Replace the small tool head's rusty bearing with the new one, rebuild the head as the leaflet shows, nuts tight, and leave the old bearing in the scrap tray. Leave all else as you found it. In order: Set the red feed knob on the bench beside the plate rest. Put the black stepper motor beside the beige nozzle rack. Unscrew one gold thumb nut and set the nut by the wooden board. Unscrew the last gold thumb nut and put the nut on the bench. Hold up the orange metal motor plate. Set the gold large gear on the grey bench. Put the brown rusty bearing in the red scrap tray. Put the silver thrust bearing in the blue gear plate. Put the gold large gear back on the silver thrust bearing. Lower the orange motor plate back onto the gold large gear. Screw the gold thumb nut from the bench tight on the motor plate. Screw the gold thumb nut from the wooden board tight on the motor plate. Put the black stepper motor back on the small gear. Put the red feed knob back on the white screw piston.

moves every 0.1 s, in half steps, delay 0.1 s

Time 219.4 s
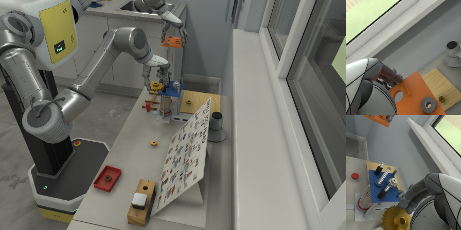C537 R493619465501600501577498564051t513515634i526582635m507581635r489546560e420612392 L509616559500600500402500520091t510502634i525393636m507395636r489394631e450532641

R529486604t501522496 Lt498478501r500504500
R527492598t501522496 Lt498478501
R525494593501498498500t501522496 Lt498478501
R518504568t501522496 Lt498478501r500505501
R510514541t501522497 Lt498478501
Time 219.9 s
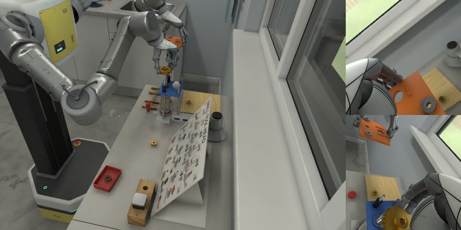C537 R501616490501600501576499564051t513515634i526582635m507581635r489546560e439609409 L509616559500600500402500520091t510502634i525393636m507395636r489394631e450532641

R500512516t501522497 Lt498478501
Rt501522496 Lt498478501
Rt501522496 Lt498478501
Rt500522496 Lt498478501
Rt500522496 Lt498478501
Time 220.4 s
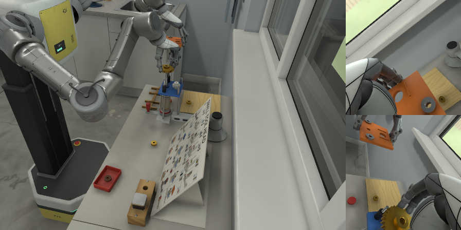C537 R502618496501600501576498565051t513515634i526582635m507581635r489546560e441611414 L509616559500600500402500520091t510502634i525394636m507395636r489394631e450532641

Rt500522496 Lt498478501
Rt500522496 Lt498478501
R497498496t500522496 Lt498478501
Rt500522496 Lt498478501
Rt500522496 Lt498478501
R496496498t500522496 Lt498478501
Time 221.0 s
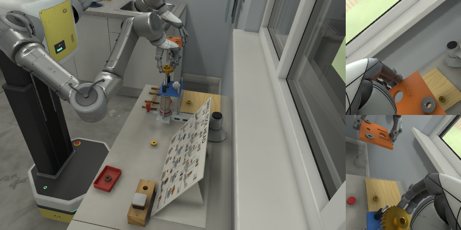C537 R502618496502600501576498565051t513515634i526582635m507581635r489546560e441611413 L509616559500600500402500520091t510502634i525394636m507395636r489394631e450532641

Rt500522496 Lt498478501
Rt500522496m500490497 Lt498478501
R498502499t500522496 Lt498478501
R498506499t500522496 Lt498478501
R498508499t500522497 Lt498478501
R498506499t500522497 Lt498478501
R498506499t500522496 Lt498478501
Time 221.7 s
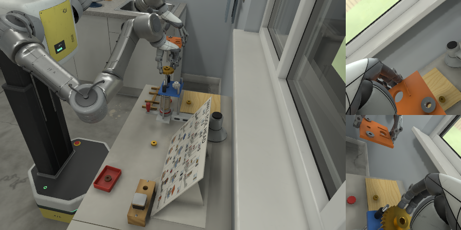C537 R503620496502600501576498565051t513515634i526582635m507581635r489546560e440612413 L509616559500600500402500520091t510502634i525394636m507395636r489394631e450532641

R496504498t500522496 Lt498478501
R496502500t500522496 Lt498478501
Rt500522496 Lt498478501
Rt500522496 Lt498478501
Rt500522496 Lt498478501
R496502498t500522496 Lt498478501
